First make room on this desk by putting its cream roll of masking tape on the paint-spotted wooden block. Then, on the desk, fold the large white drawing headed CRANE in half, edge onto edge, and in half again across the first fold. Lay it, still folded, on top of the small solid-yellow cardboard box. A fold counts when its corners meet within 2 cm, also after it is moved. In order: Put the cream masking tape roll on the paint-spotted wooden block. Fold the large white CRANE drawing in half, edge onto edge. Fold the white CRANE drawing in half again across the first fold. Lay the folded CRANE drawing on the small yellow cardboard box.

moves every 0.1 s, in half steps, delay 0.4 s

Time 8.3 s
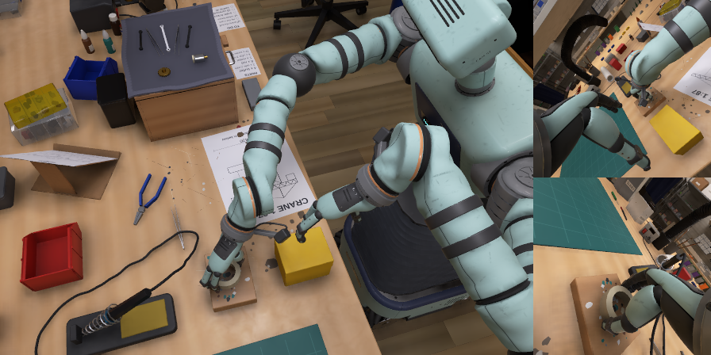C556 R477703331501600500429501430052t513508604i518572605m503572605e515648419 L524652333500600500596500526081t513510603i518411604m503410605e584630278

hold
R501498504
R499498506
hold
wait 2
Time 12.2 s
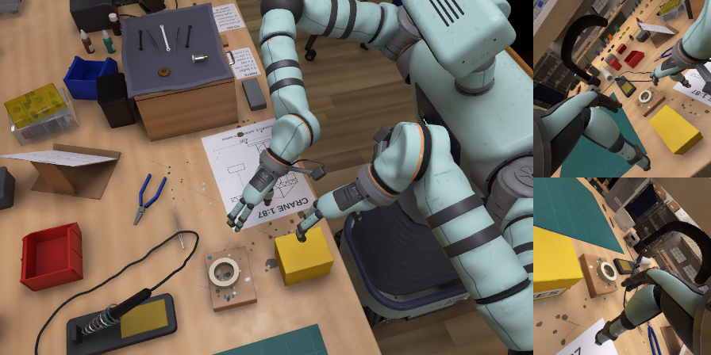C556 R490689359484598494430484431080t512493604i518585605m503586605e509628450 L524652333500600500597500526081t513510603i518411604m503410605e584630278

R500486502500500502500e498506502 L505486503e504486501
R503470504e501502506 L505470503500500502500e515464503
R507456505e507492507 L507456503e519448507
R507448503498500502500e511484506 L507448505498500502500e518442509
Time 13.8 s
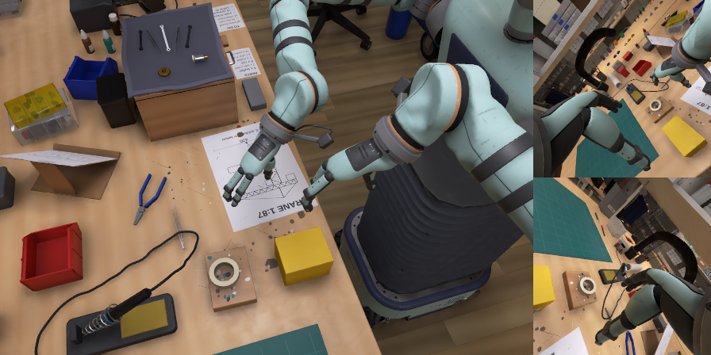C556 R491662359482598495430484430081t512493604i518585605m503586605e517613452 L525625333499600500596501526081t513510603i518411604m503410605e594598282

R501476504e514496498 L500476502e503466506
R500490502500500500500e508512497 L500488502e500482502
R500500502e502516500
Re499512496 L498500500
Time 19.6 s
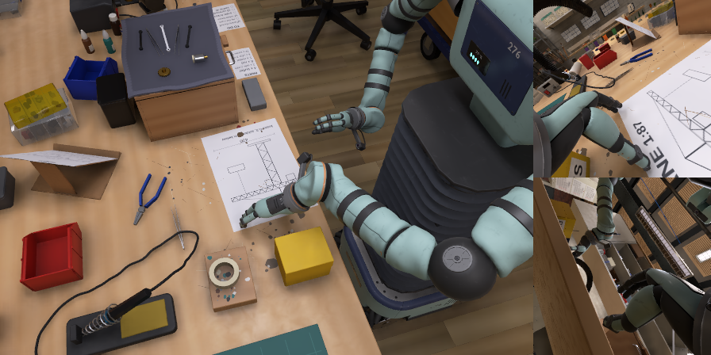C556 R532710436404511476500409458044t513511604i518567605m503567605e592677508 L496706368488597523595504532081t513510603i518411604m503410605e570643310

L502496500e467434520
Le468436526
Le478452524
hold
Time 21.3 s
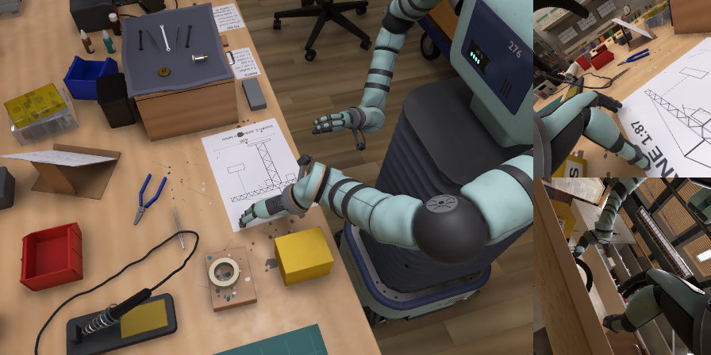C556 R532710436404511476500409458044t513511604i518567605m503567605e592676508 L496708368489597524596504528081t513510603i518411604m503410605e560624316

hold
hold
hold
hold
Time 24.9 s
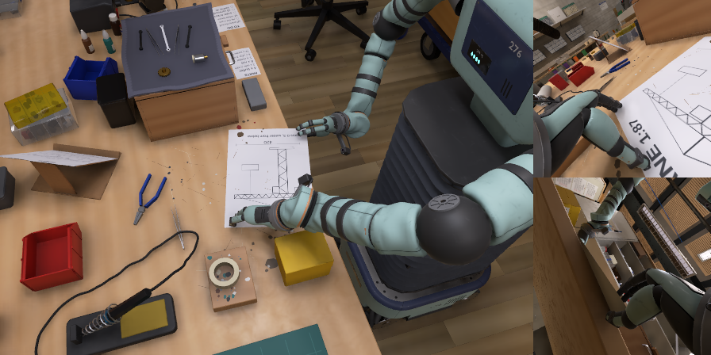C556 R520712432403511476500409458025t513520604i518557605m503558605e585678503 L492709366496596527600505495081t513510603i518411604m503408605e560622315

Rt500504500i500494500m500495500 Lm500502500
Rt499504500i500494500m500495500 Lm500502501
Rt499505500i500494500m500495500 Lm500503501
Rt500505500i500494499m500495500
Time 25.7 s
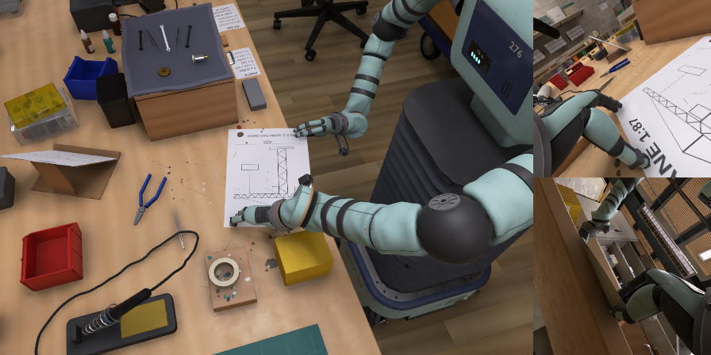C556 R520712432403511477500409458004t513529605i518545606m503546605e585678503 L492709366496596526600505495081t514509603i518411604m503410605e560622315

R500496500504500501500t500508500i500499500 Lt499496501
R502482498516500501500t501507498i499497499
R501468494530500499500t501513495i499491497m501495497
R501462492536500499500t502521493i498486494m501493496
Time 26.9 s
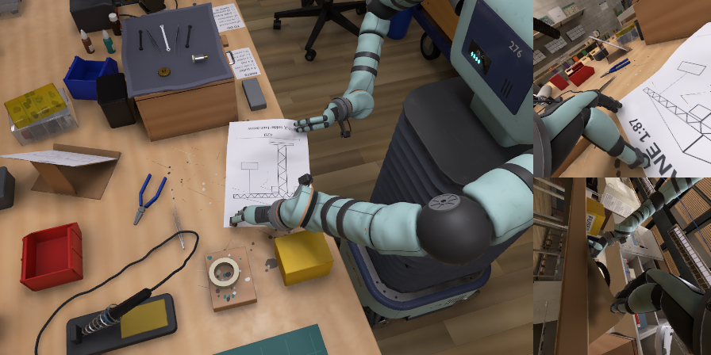C556 R520700428403520484499436423000t512534606i518542605m502539606e580667515 L492709366496596526600505496081t513509603i518411604m503410605e560622315

R501474461539500501500
R501476459539500501500 Lm500500501
R500480457539500501500 Lt498496501
R502484455538500499500e447506457
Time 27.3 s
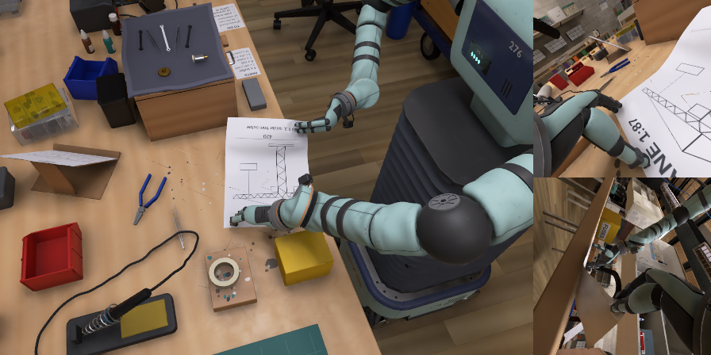C556 R520694421403524490500460408000t512534606i518542605m502539606e576666515 L492709366496596526600505496081t513509603i518411604m504412605e560622315

R502484455538500499500 Lm499500500
R502488455538500499500 L502504500m499499500
R502492453538498499500t503522492
R501494451538498499500 Lt499497500
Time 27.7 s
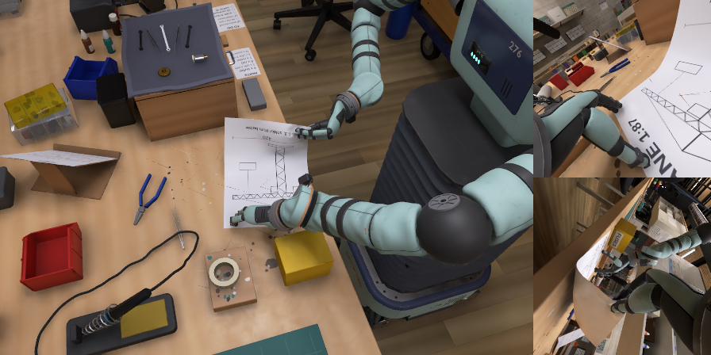C556 R520690412403525497499487401000t512534606i518542605m502539606e567668507 L492709366496596526600505496081t513509603i518411604m504412606e560622314

R501496449538500499500
R501498447536500498500
R501500447536500496500 Lm499499500
R501504449537500493500e482512414
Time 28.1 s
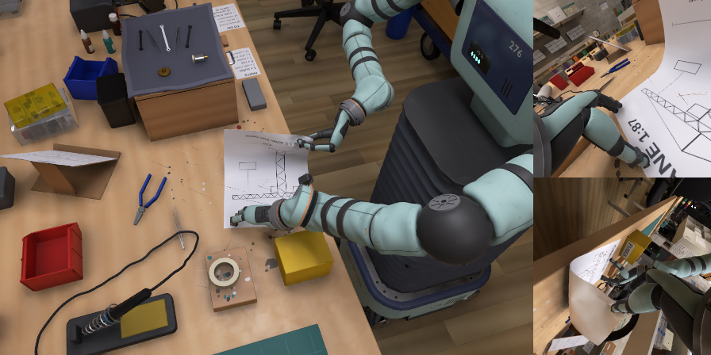C556 R520688403403525504500517401000t512534606i518542605m502539606e558671494 L492709366496596527600505496081t513508603i518411604m504411606e560622314

R501506451537500493500e487508415 Lm499499499
R500510453535498494500
R500514455535498494500
R502518457537498491500 Lt498497500m500499500
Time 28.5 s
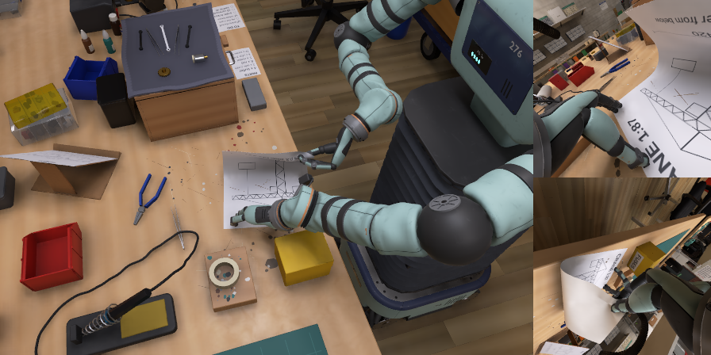C556 R520688391404525511501544410000t512534606i518542606m502539606e554675475 L492709366496596527600505495081t513508603i518411604m504411606e560622314

R502522455537498489500
R502534455534496488500
R500544455534496488500
R500546467535496490500
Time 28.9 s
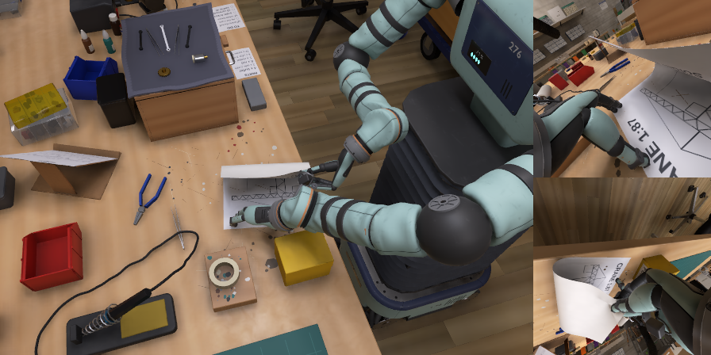C556 R519691381405525517504567426000t512534606i518542606m502539606e554676457 L492709366497596527600505496081t514508603i518411604m503410605e560622315

R501542482531494492500
R501530492520496496500 Lt497498501m500501501
R501518496
hold
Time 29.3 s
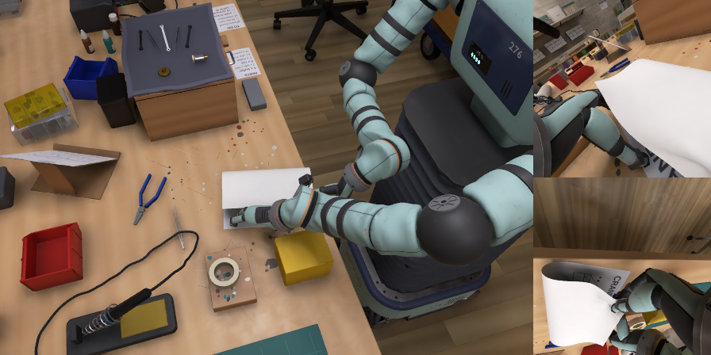C556 R520700371407528523512584447000t511534606i518542606m502539606e556674442 L492709365497596527600505496081t514508603i518411604m503409605e560622315

Lt497497500
hold
R500498502
hold
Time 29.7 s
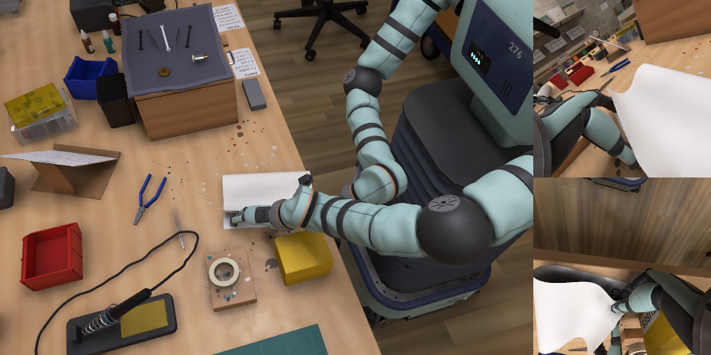C556 R520706369407527524515590458000t511535606i518542606m502539606e557673438 L492709365496596527600505496081t514509603i518411604m503410605e560622314

Lt497497500
R500498502
R501498504
Lt497498500
hold
Lm501501500
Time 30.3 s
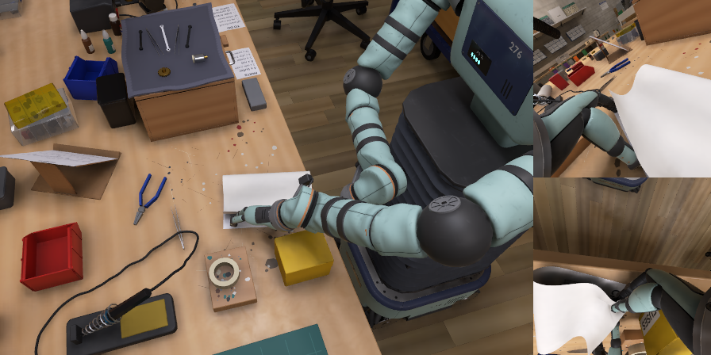C556 R520706370407527524515589458000t511535606i518543606m502539606e557673438 L492709365496596527600505496081t513508603i518411604m503410606e560622314

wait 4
Lm500501500
hold
Lm499501500
hold
Lt498498501
hold
hold
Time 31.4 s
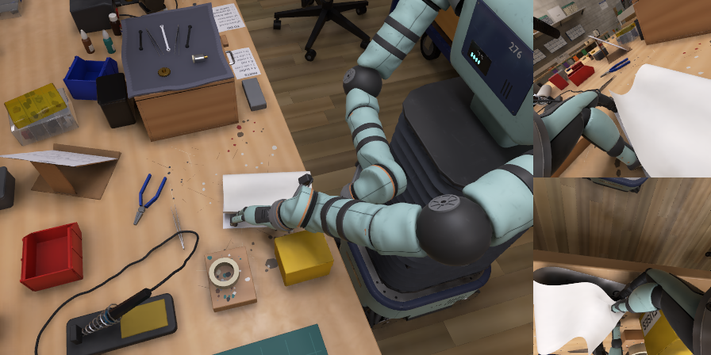C556 R520706370407527524515589458000t511535606i518543606m502539606e557673439 L492709366496596527600505496081t513508603i518411604m503411605e560622315

Lt499498500
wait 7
Lm499500500
hold
hold
hold
hold
R500498500500498500500 L502500502t499498500
R498498500500496500500 L502496500
R498498500500496500500 L501488496496498501500t500499500m501500500
L502480489490498500500t500501501m501500500e492470510
R502496502 L503472481486496499500t500504501
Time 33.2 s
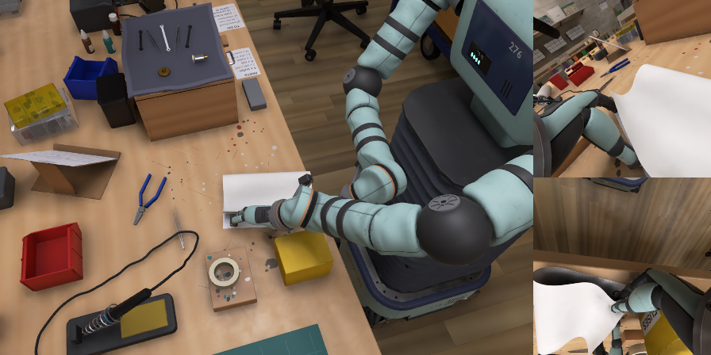C556 R519706370407527524515589458000t511535606i518543606m502539606e557673439 L492709365496596527600505495081t513507603i518411604m503410605e560621314

L502462479481496497500
L502446489477494498500t501503500
L504434509477494498500t501501500
L508450545481496497500e480440560
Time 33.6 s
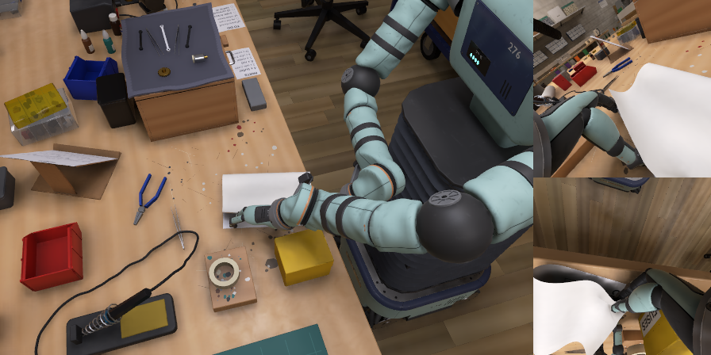C556 R519706369406527522516589458000t511535606i518543606m502539606e556673439 L492706363496598520600504497081t512508603i518411604m504410605e559616315

L512474577487498496500
L514490589491498497500
L516498591
L514502591498498500500
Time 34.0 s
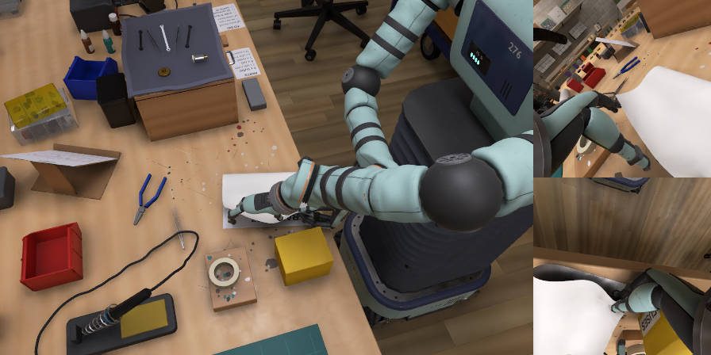C556 R519706369406527522516590458000t511535606i518543606m502539606e556673439 L493695364497600505600503500081t513511603i518411604m504410605e556602323

L514506587498500500500e488516569
L511514571
L506518554500500500500
L503512528e497528517
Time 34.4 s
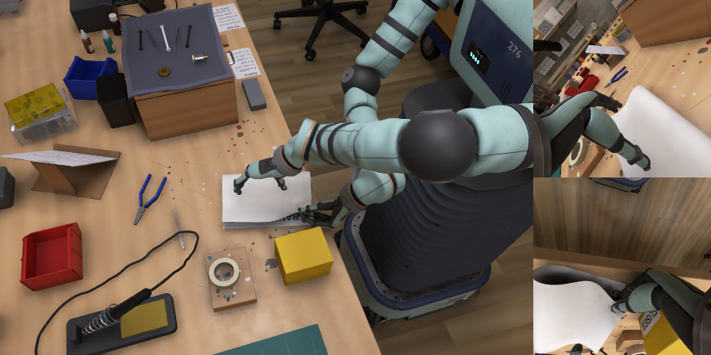C556 R519706370406527522516589458000t511535606i518543606m502539606e556673439 L496694384498600501600502502081t513510603i518411604m504410605e552602337

hold
L502498500
hold
hold
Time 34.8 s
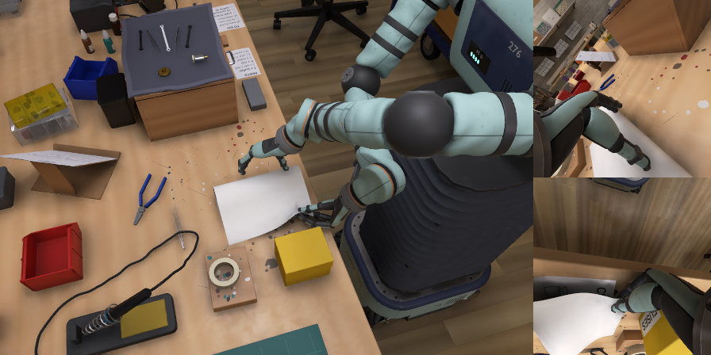C556 R519706370406527522516589458000t511535606i518543606m502539606e556673439 L497698396499600500600501501081t513510603i518411604m504410605e551607347

hold
hold
R504496499 L502498502
hold
hold
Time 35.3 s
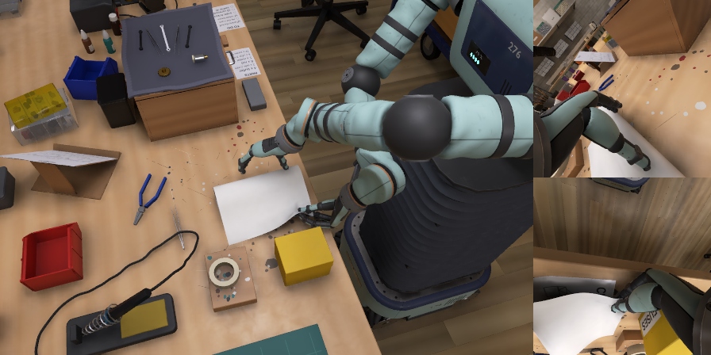C556 R519706370406527522516589458000t511535606i518543606m502539606e556673439 L497698396498600501600502501081t513510603i518411604m504410605e551607346

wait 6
L494492479500484500500
R500496502 L487488460498470500500
R502494502 L483492452498464500500
R502494500 L484498456498466500500
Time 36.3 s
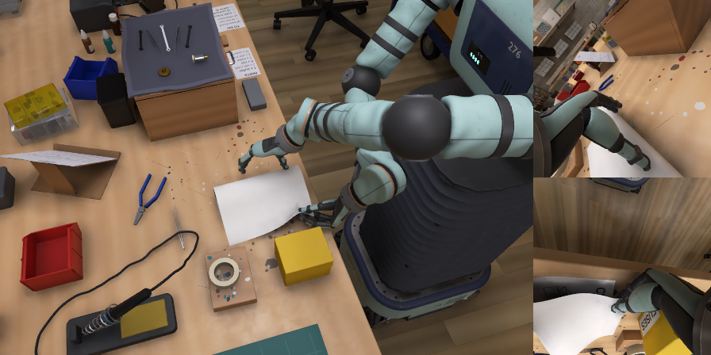C556 R519706369406527522516589458000t511535606i518543606m502539606e556673439 L497698396498600501600502501081t513510603i518411604m504410605e551607346

R502494502 L491508475500478500500
R501494504 L497518496e500530500
R497496515 L497518515e499542506
R494498525 L495516527
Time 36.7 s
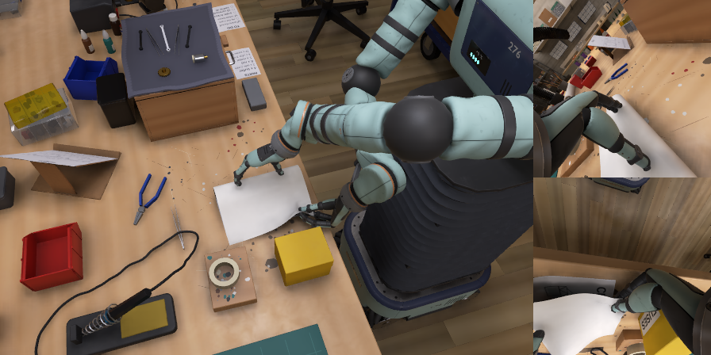C556 R519706370406527522516589458000t511535606i518543606m502539606e556673439 L493697386499600499597502525081t513510603i518411604m504410605e551607345

R494498532 L492516536
R494496532 L492518536
R494496523 L495524527
R498498513 L497526517
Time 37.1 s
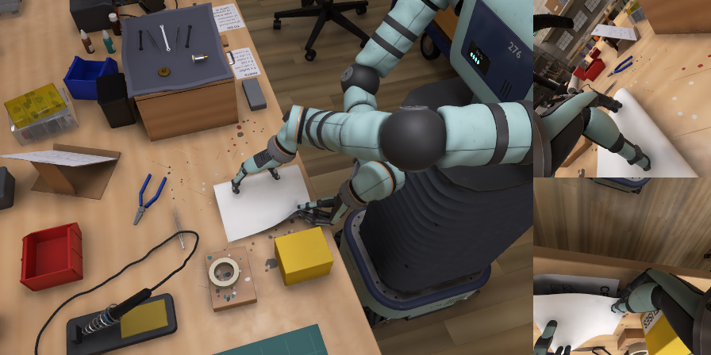C556 R518705372406527522516589458000t511535606i518543606m502539606e556673442 L492701388499600500596501529081t513510603i518411604m504410605e551614347

R501498504 L499524506
L502516502
L504506501
hold
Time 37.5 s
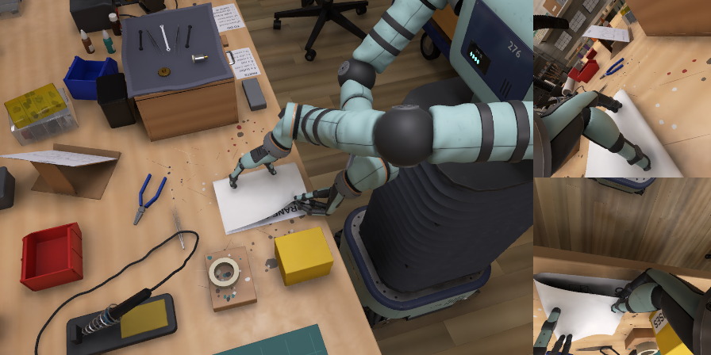C556 R517705378406527522516589458000t511535606i518543606m502539606e555674447 L490707395499600499596501529081t513510603i518411604m504410605e552621354

L502500500
hold
L502498500
L500484500
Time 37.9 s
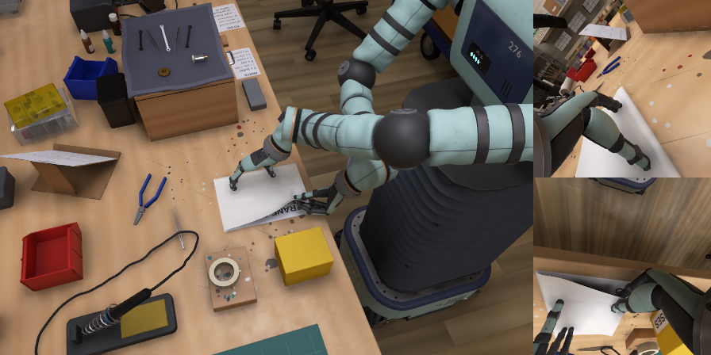C556 R517705378406527522516589458000t511535606i518543606m502539606e555674447 L490709395498600499596502529081t513510603i518411604m503410605e552623354

L496470503
L483466507500504500500
L467474510500508500500
L458496514500508500500
L460516513500508502500
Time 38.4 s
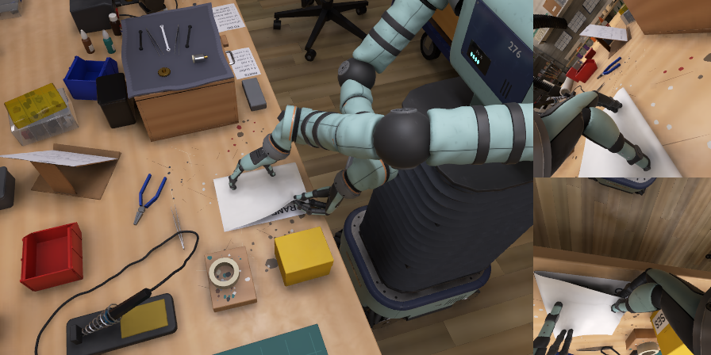C556 R517705377406527522516589458000t511535606i518543606m502539606e555674447 L489707395499600500596502529081t513510603i518411604m504410605e552621354

L475526509
L492528503e518552521
L502518500e512536510
Le505516505
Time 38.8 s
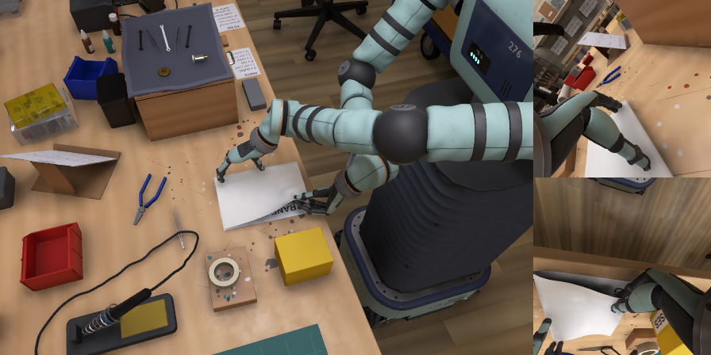C556 R517705378406527522516589458000t511535606i518543606m502539606e555674447 L481706398499600500597501523081t513510603i518411604m504410605e553626359

R500498500 L504504499500500500500
hold
hold
hold
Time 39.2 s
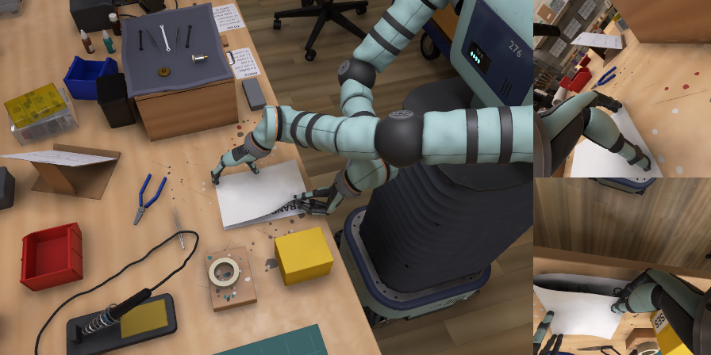C556 R517705378406527522516589458000t511535606i518543606m502539606e555674447 L479709398498600500597502523081t513511603i518411604m504410605e556633362

hold
R502496500t503517493i499489495m502496497
R502494500t502501499i500503500m501508500 Lm499500501
R500492500t501482499i500519501m501524500 Lt499499500
R500490500t500475499i500528500m500527499
R500490500t500474499i499524499m501522499
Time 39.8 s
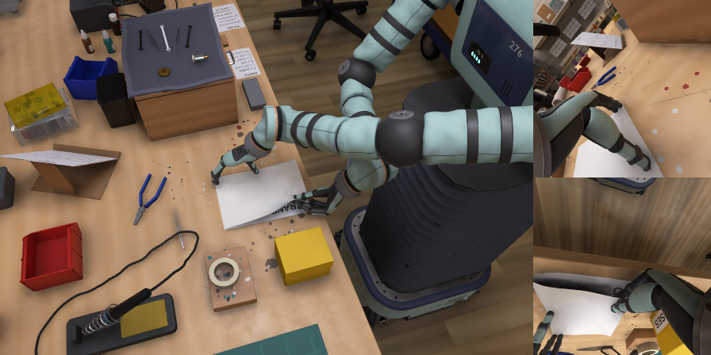C556 R517705378406527522516589458000t511535606i518543606m502539606e555674447 L479709398498600500597502523081t513511603i518411604m504410605e556633362

R504490499t500485499i499512498m501512499 Lm500500501
R518492497t500494500m501509500
R531492492t500499500i500503500m501507500 Lt500499501
R539490489500500500500
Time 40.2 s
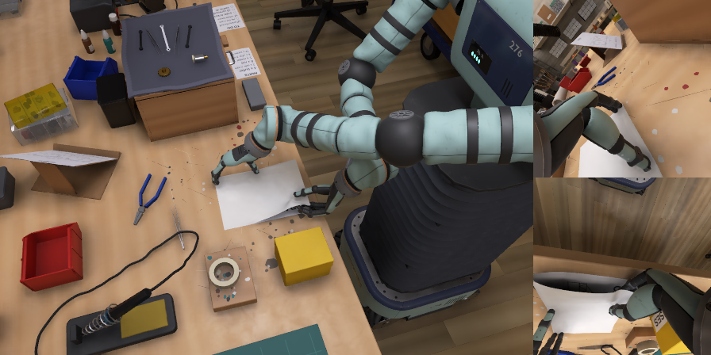C556 R517704378406527522516589458029t513519605i519562607m503560606e555674447 L479709398498600499597502523081t512511603i518411604m503410605e556633362

R545486488m500501500e520510484 L504502497
R547484489i500499500m500498500 L506490497m500499500
R543486492498500500500 L508476499t500499500e492490477
R530492507486502502500 L517466505500502498500e491482471
